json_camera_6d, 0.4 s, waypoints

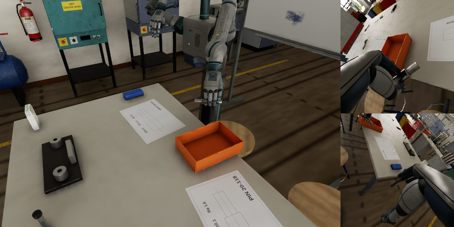R -64 -513 1303, 2 81 59, -33 56 -76, 93, tips 15 -10 122, 21 103 119, 4 105 123, -13 105 119, -28 102 98. L 169 -54 912, 6 78 63, 22 -62 75, 21, tips 15 -27 122, 22 -63 123, 5 -63 123, -13 -63 119, -28 -59 108. Camera 1492, -2 -81 -59
{"right": {"position": [-0.064, -0.513, 1.303], "rotation": [0.944, 0.177, -0.278, -0.329, 0.558, -0.762], "gripper": 0.093, "thumb": [0.015, -0.010, 0.122], "index": [0.021, 0.103, 0.119], "middle": [0.004, 0.105, 0.123], "ring": [-0.013, 0.105, 0.119], "little": [-0.028, 0.102, 0.098]}, "left": {"position": [0.169, -0.054, 0.912], "rotation": [-0.974, -0.088, 0.209, 0.218, -0.625, 0.750], "gripper": 0.021, "thumb": [0.015, -0.027, 0.122], "index": [0.022, -0.063, 0.123], "middle": [0.005, -0.063, 0.123], "ring": [-0.013, -0.063, 0.119], "little": [-0.028, -0.059, 0.108]}}

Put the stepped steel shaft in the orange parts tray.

{"right": {"position": [-0.063, -0.513, 1.303], "rotation": [0.944, 0.177, -0.278, -0.329, 0.559, -0.761], "gripper": 0.093, "thumb": [0.015, -0.010, 0.122], "index": [0.021, 0.103, 0.119], "middle": [0.004, 0.105, 0.123], "ring": [-0.013, 0.105, 0.119], "little": [-0.028, 0.101, 0.098]}, "left": {"position": [0.154, 0.049, 0.786], "rotation": [-0.988, -0.085, 0.126, 0.152, -0.590, 0.793], "gripper": 0.006, "thumb": [0.018, -0.061, 0.106], "index": [0.021, -0.044, 0.117], "middle": [0.005, -0.053, 0.119], "ring": [-0.012, -0.059, 0.118], "little": [-0.028, -0.060, 0.108]}}
